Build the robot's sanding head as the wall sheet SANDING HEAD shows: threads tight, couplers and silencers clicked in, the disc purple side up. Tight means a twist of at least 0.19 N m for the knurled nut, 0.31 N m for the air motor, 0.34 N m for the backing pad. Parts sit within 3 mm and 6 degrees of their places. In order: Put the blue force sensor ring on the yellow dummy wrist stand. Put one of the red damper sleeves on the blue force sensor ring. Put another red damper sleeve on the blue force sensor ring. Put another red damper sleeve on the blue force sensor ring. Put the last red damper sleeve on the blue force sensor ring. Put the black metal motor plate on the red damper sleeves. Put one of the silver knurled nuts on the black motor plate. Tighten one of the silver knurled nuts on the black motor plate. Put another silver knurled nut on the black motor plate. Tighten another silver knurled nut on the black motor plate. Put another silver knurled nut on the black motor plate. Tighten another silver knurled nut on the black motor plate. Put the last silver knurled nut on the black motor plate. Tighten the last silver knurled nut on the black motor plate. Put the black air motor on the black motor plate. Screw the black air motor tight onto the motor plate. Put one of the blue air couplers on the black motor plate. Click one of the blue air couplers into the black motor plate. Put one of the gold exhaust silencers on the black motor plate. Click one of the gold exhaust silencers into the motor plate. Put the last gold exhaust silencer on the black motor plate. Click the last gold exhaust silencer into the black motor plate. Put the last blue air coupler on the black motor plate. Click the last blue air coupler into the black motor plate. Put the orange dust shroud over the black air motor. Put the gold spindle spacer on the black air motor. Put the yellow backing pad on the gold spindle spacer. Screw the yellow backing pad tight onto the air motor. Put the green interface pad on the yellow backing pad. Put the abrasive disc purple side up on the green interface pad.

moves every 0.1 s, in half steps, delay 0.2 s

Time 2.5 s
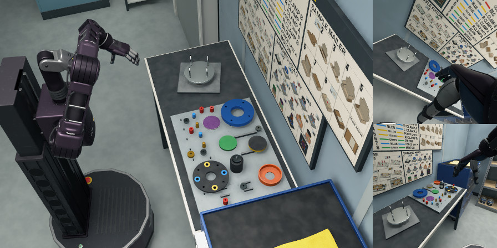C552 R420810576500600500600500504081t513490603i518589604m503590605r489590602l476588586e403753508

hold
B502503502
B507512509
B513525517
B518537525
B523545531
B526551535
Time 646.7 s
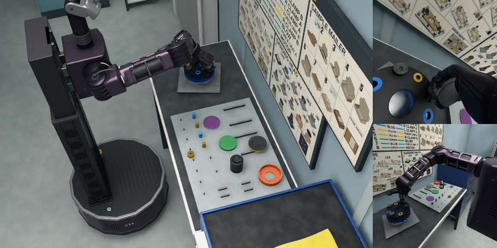C552 R501868618499600500598501481015t511524604i522553606m504549604r492536547l482535543e474792563

Rt500498500i499503500m501503500
Rt501496500i499505500m500504500
Rt503491500i499510500m500511500r500500501l500500501
Rt503486500i499513500m500518500r500499504l500499503
Rt502491500i500509500r500499503l500499502
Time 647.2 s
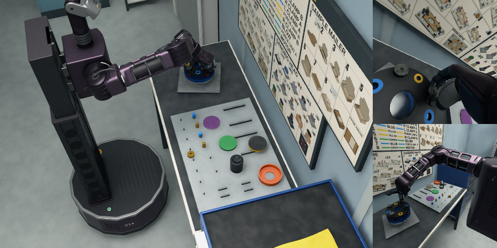C552 R501868619499600500598501481024t510519604i520557606m504554605r492536547l482535543e474792563

Rt501497500m501506500r500498504l501499504
Rl500500503
Rr500498503
Rm500499500r500500502l500500501
Rr500500502l501499502
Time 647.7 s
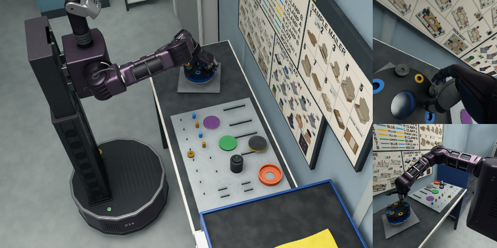C552 R501868619499600500598501481046t512510604i520568606m505569605r492533554l482534548e474792563

R498498502
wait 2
R498488500
R498478498
R499462492e497466490
R502454478t500499500i500501499m500501500e494450481
R508462450500498498500e498450456
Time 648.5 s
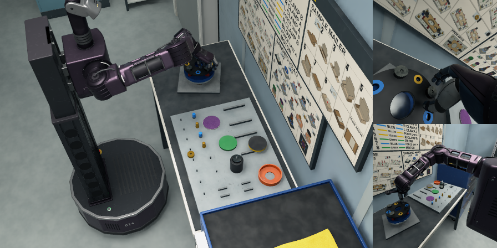C552 R501865619499600500598501481046t512510604i520568606m505568605r492533555l482533550e474789562

R514476423500496500500t500498500i500502500m500502500
R520486407500494500500
R520494401500494500500t500497500i500503500m500503500
R518496401500494500500i500502500m500502500
R520496399498496500500t500497500i500502500m500502500
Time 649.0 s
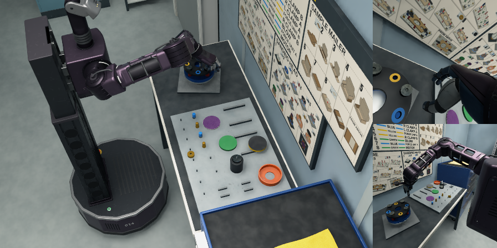C552 R505858602500600501599500485049t512508604i520570605m505570605r492533555l482533550e474781544

R518496399498496500500
R516496399500494500500t501498500i500502500m500502500e485512392
R516494401500494500500m500502500e479520390
R518494401500494500500t500498500i500503500m500503500e471532391
R520494403e465542393
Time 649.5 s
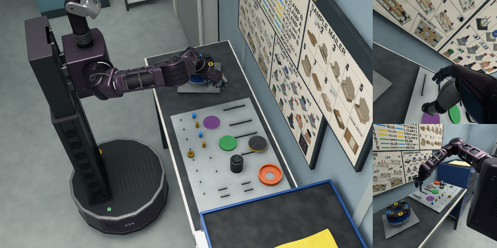C552 R509857579500600501599500489055t512505604i520573605m505573605r492533555l482533550e472781523

R522496401498496500500t500497500i500502500m500502500e458546398
R522498399498496500500t500498500e453546408
R520500399t500498500i500502500m500502500e449538417
R520500399e448536427
R518500399t500498500i500503500m500503500e447534435
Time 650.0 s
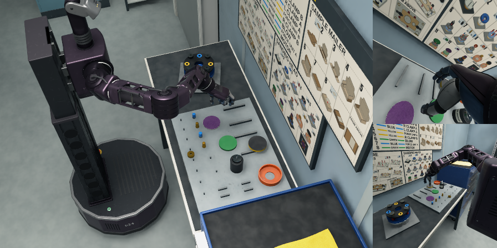C552 R515857551499600500600501493061t513502604i520576605m505576605r492533555l482533550e460792493

R518500399t500498500i500502500m500502500
R518500401t500497500i500502500m500502500
R518500401
R520500399t500498500i500502500m500502500
R520502401
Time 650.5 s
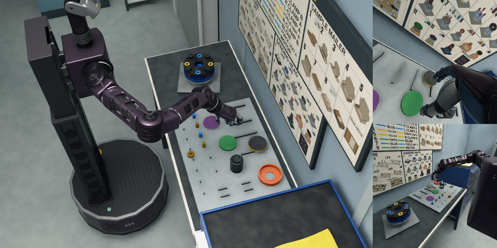C552 R520857524499600500600501493068t512499604i520579605m506579605r492533555l482533550e447799479

R520506407t500499500
R514518425i500501500m500501500
R508530447
R505538464
R502538478
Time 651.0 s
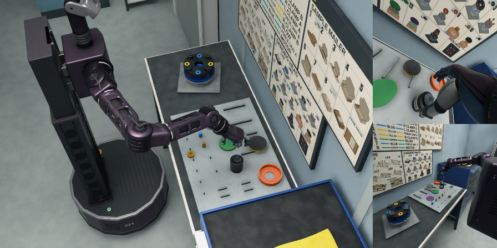C552 R525860502499600501600501493072t512497604i520582605m506581605r492533555l482533550e441802475

R499528488
R499518494
R498508498
hold
hold
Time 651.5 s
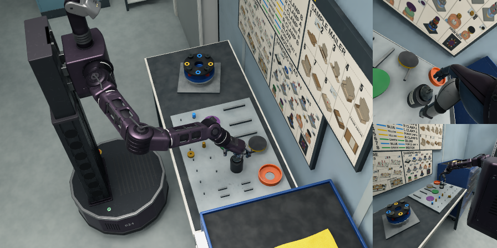C552 R525867497500600500600500493072t512497604i520582605m506581605r492533555l482533550e441804475

R500504502
R502510502
R502520502
R504528502
R502534502
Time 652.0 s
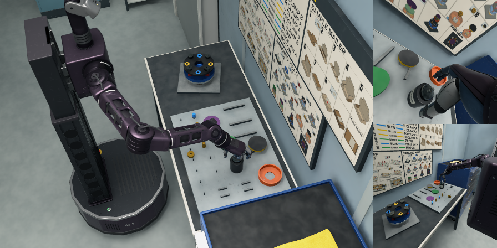C552 R526869497500600500600500493072t512497604i520582605m506582605r492533555l482533550e442804476

R500532502
R498528502
R498522502
R498514502
R498508502
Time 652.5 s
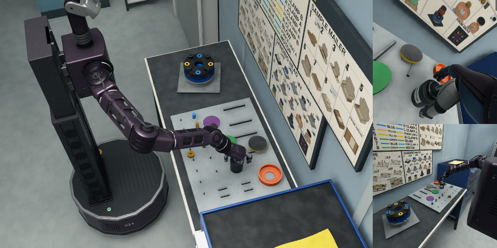C552 R526877497500600500600500493072t512497604i520582605m506582605r492533555l482533550e444805477

hold
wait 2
Rt500506500i500495500m500495500
hold
Rt500506500i500495500m500495500
Rt500506500i500495500m500495500
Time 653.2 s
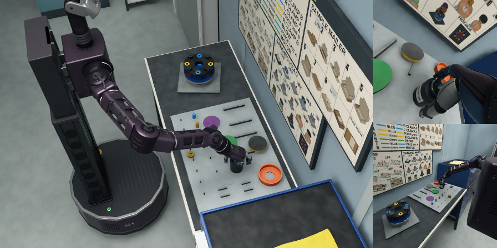C552 R526878497500600500600500493066t512500604i520579605m506579605r492533555l482533550e445806478

Rt500506500i500495500m500495500
Rt500505500i500495500m500495500
Rt500505500i500495500m500495500
Rt500500501i500495500m500495500
Rt500499500i500495500m500495500
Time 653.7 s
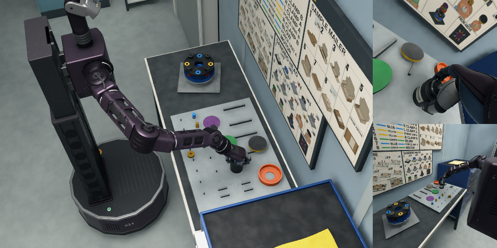C552 R526878497500600500600500493051t512508604i520571605m506571605r492533555l482533550e445806478

Rt500506500i500498500m500498500
Rt501519498i499494500m500494499r500501498l500500498
Rt502530494i499488498m499489497r500500497
Rt503531492i499486497m499486496
Rt503531492i499484497m500484496r500500498l501500498
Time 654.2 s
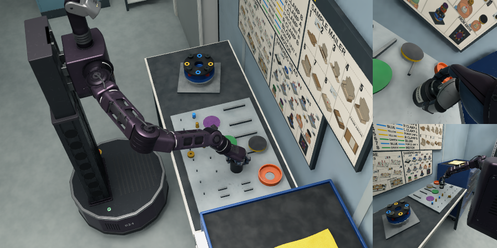C552 R526878497500600500600500493047t512509605i520568606m506568605r492534555l482533549e445806478

Rt503531492r500500498
Rr500500498l500500498
Rr500500498l500500498
hold
Rm499485496r500501498l500501498
hold
R502498502
hold
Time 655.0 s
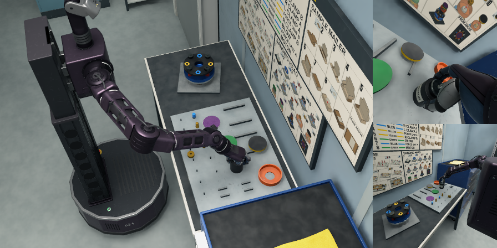C552 R526878497500600500600500493045t512511605i520568605m505568605r492534549l482534544e445806478

Rr499501499l500501499
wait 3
R500496502r500501499
R500492502
R500490502
R500484502
R498482502
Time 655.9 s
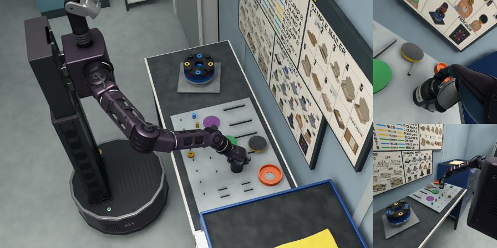C552 R526878497499600500600501493045t512511605i520568605m505568605r491536547l482535543e445806478

R498480502
R498478502
R500478502
R498480504
R498484502
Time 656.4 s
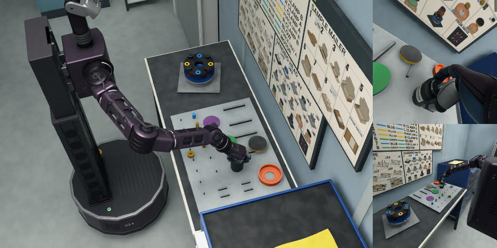C552 R526874497500600500600500493045t512511605i520568605m505568605r491536547l482535543e444805477

R498486502
R498488502
R498490502
R498492502
R498492502
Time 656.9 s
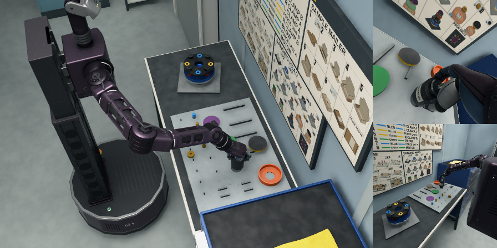C552 R526872497500600500600500493045t512511605i520568605m505568605r491536547l482535543e443805476

hold
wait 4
R496496502
hold
hold
hold
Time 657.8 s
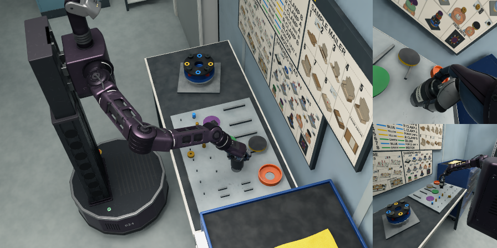C552 R526872497500600500600500493045t512511605i520568605m505568605r491536547l482535543e443805476

R496488504
R496478504
R495460508
R493448509
R493440517
R490440523i497484497m500485496
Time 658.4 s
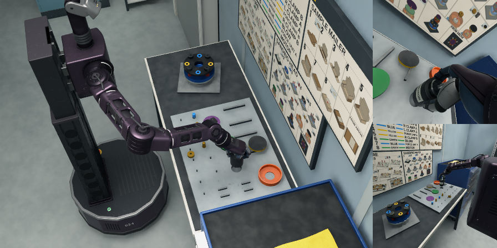C552 R526867498500600500600500493045t512511605i521568605m505568605r491536547l482535543e442804476

R487450539500494500500
R484466553500486500500
R481478565500482500500
R480484571500482500500
R480486573500482500500
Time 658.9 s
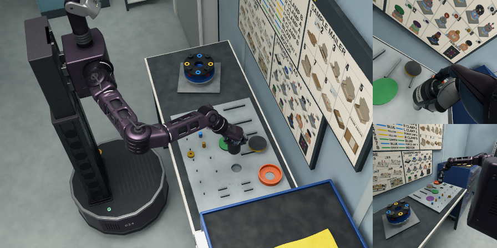C552 R523856508500600500600500501045t512511605i519568605m505568605r491536547l482535543e441802475

R480488575500482500500
R480488575500482500500
R480486573500482500500e521486516
R482484573502482500500e523484518
R482484573502482500500e524484520
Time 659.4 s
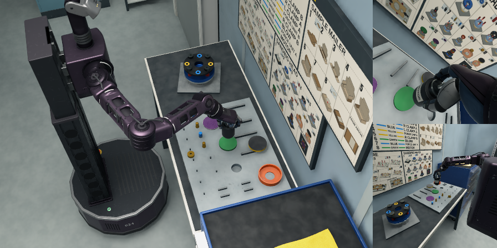C552 R519854525500600500599500515045t512511605i519568605m505568605r491536547l482535543e444801477

R480488573500482500500
R480488573500482500500
R480488573500482500500
R480486573500482500500
R480484575500482500500
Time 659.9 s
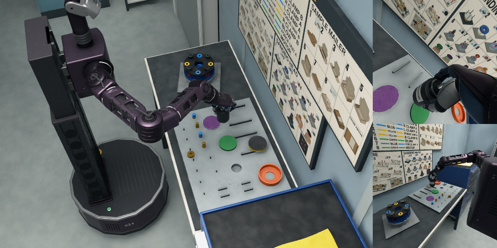C552 R514851545500600500595500532045t513511605i519568605m505568605r491536547l482535543e452797484

R480486575500482500500e529482535
R482486573500482500500e527482534
R482486573502482500500e527484536
R480486571502482500500e527486536
R478486570500482500500e527486540
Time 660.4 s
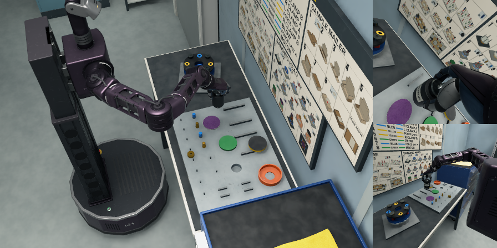C552 R510849564499600500589501546045t513511605i519568605m505568605r491536547l482535543e460793493

R478488572500482500500e527488542
R478488572500480500500e526490544
R476490572500478500500e524490544
R474494570500476500500e522492544
R474496570502476498500t501531492i499484498e520494544
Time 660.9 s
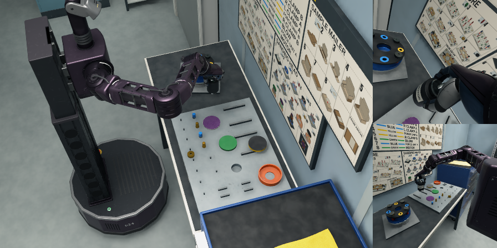C552 R505847582499600500579501561045t513511605i519568605m505568605r491536547l482535543e467790504

R476494570502476500500e520494546
R474496570500474500500e520496550
R474496570500474500500e518496552
R474498572500474500500e518498554
R476496572500476500500e515500555
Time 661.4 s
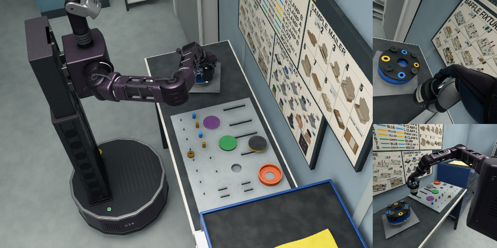C552 R500847600499600500564501577045t511511605i519568605m505568605r491536547l482535543e473789517

R476496572502476498500e513500555
R474496570502474500500e512502555
R474498568500474500500e511504557
R476504566500476500500e509508557
R483512557502484498500e506512551
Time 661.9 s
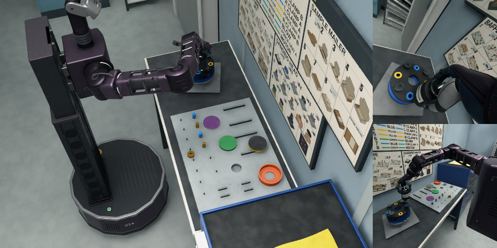C552 R494847618499600499545501589045t511511605i519568605m505568605r491536547l482535543e476789531

R488520545e505514543
R493520534
R494518526500500500500
R497514518t504531491
R497508512
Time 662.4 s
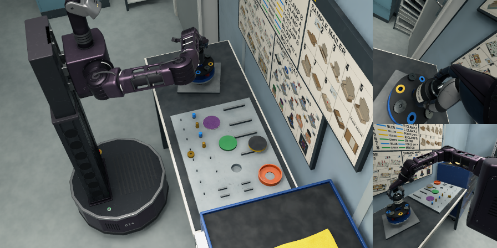C552 R492852629499600500538501592045t511511605i519568605m505568605r491536547l482535543e478793542

hold
hold
hold
R498496502
hold
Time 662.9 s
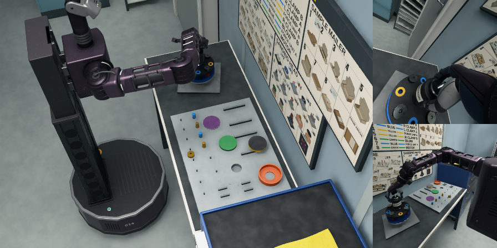C552 R492854630499600500538500592045t512511604i519568605m505568605r491536547l482535543e478794543

hold
R498498500
R498500500502500500500
R498500498
hold
R498498500
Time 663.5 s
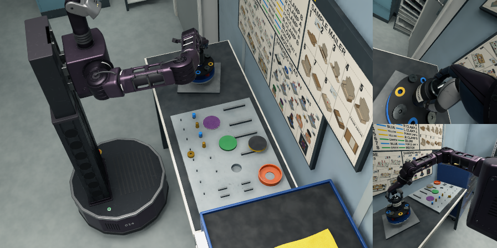C552 R492854630499600501538500592045t512511604i519568605m505568605r491536547l482535543e478794543

hold
R498500502
hold
hold
hold
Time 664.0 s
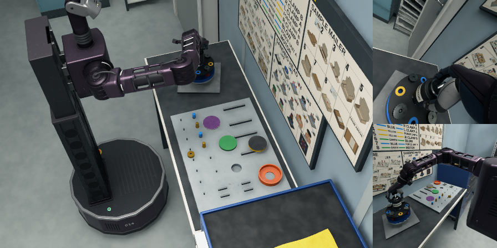C552 R492855630499600501538500592045t512511604i519568605m505568605r491536547l482535543e478795543

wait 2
R496498502
R496500502
R496502500
R498502500
R498502500t502531492i499483497
hold
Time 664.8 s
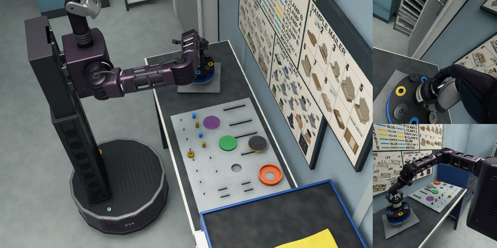C552 R492856630499600501538500592045t512511604i519568605m505568605r491536547l482535543e478795543

hold
R496498502
hold
hold
hold
